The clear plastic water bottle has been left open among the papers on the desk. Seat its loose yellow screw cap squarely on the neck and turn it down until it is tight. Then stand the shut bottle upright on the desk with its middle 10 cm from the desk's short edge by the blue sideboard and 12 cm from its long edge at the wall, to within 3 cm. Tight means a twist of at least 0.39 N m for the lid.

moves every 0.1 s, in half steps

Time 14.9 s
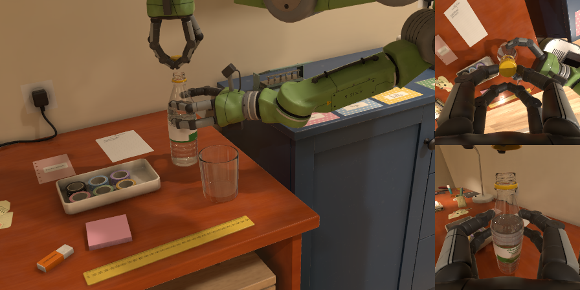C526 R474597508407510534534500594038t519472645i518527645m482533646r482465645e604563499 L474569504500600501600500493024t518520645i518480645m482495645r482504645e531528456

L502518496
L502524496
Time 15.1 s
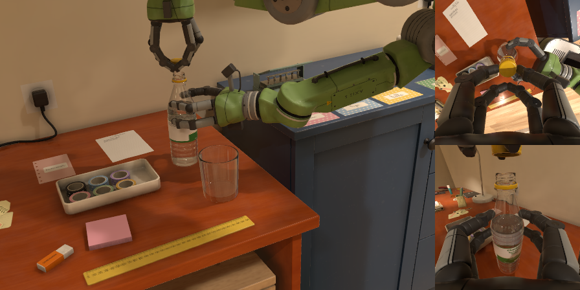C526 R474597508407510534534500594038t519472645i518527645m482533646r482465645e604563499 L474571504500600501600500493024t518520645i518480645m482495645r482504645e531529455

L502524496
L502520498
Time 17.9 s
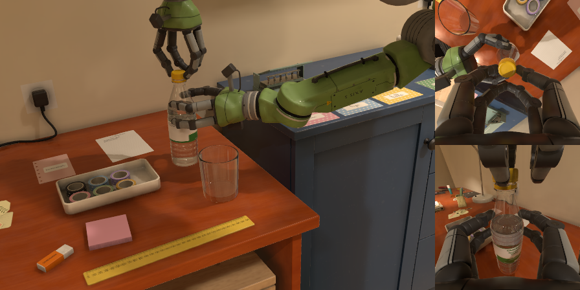C526 R474597508407510534534500594038t519472646i518526645m482533646r482465645e604563499 L477577512500600500419500559024t518519645i518479645m482495645r482504645e533518459

Ri501459480m501457480r501545482 L513502485500604500500
R504506500i501459480m501457480r501545482 L509502485500588500500
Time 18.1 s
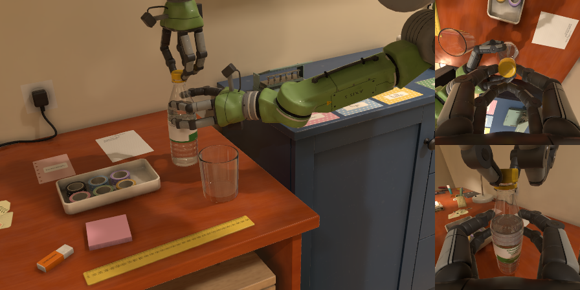C526 R474597508407510534534500594038t519472646i518526645m482533646r482465645e604563499 L478577511499600500440499580024t518519645i518479645m482495645r482504645e535518457

Ri501459480m501457480r501545482 L507502487500570500500
Ri501459480m501457480r501545482 L505502490498554498500e500504496
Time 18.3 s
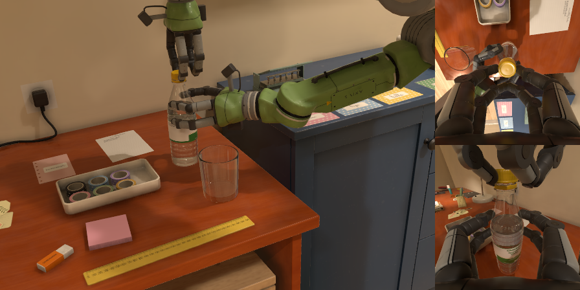C526 R474597508407510534534500594038t519472646i518526645m482533646r482465645e604563499 L479577509499600501472499596024t518519645i518479645m482495645r482504645e536517456

Ri501459480m501457480r501545482 L503502490498542498500e498510498
Ri501459480m501457480r501545482 L501502492500534500500e498510496
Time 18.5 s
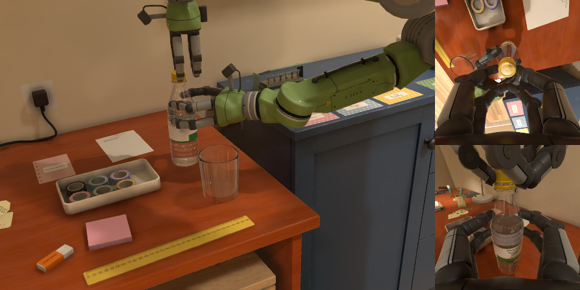C526 R474597508407510534534500594038t519472646i518526645m482533646r482465645e604564499 L479577508500600500488500599024t518519645i518479645m482495645r482504645e536519456

Ri501459480m501457480r501545482 L501502492500528500500e500506496
Ri501459480m501457480r501545482 L502502494500524500500
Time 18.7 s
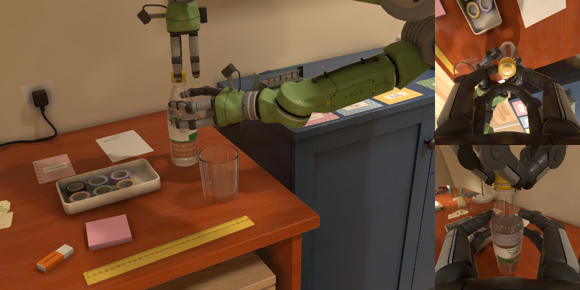C526 R474597508407510534534500594038t519472646i518526645m482533646r482465645e604564499 L479577508499600500496500600024t518519645i518479645m482495645r482504645e536519456

Ri501459480m501457480r501545482 L502502494500522498500
Ri501459480m501457480r501545482 L502502494500520498500
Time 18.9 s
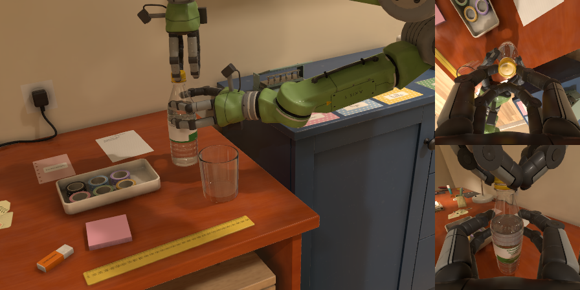C526 R474597508407510534534500594038t519472646i518526645m482533646r482465645e604564499 L479577508499600500507500600024t518519645i518479645m482495645r482504645e536519455

Ri501459480m501457480r501545482 L502502494500514500500t500472486i500543475
Ri501459480m501457480r501545482 L502502496500508500500
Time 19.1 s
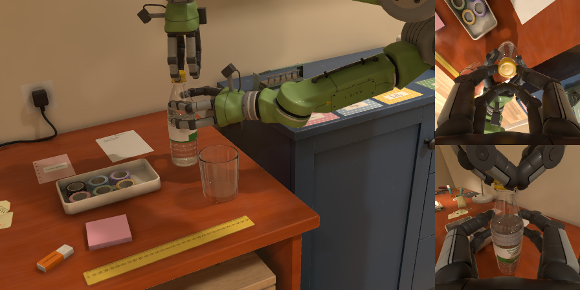C526 R474597508407510534534500594038t519472646i518526645m482533646r482465645e604564499 L479577507500600500512500599024t518519645i518479645m482495645r482504645e536519455

Ri501459480m501457480r501545482
Ri501459480m501457480r501545482
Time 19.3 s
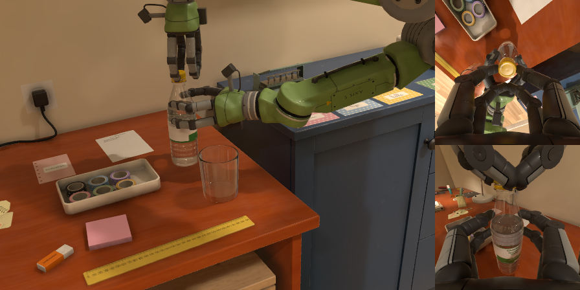C526 R474597508407510534534500594038t519472646i518526645m482533646r482465645e604564499 L479577507499600500515500599024t519519645i518479645m482495645r482504645e536519455

Ri501459480m501457480r501545482
Ri501459480m501457480r501545482 L502500498500502500500
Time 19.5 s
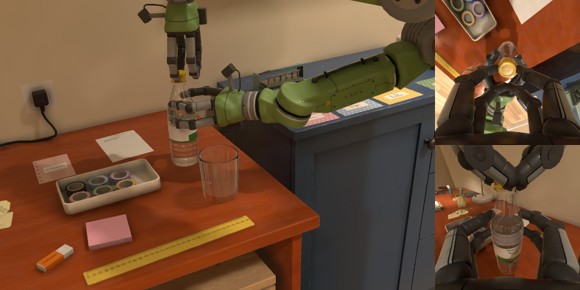C526 R474597508407510534534500594038t519472646i518526645m482533646r482465645e604564499 L479577507499600500515500599024t519519645i518479645m482495645r482504645e536519455

Ri501459480m501457480r501545482 L502500496500512500500
Ri501459480m501457480r502545482 L502502494500520498500
